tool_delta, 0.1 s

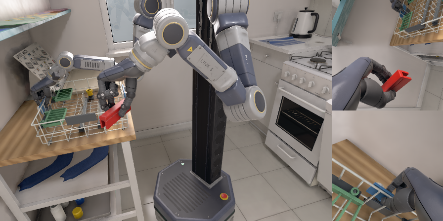R -587 412 822, -16 99 -5, -95 -17 -27, 0, tips 15 40 125, 16 56 126, 6 45 65, -10 43 58, -21 41 53. L -142 249 447, -23 93 -28, 92 11 -38, 15, tips 15 -31 124, 24 -60 126, 6 -61 125, -10 -43 56, -22 -41 51. Base. Camera 1328, -3 50 87, 100 6 0

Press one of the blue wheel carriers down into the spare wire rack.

R500501498t500508498i501492497m500500500r500500500l500500500 L500500500500500500485t504478492i498513495m500508496r500500500l501500500 B500500500
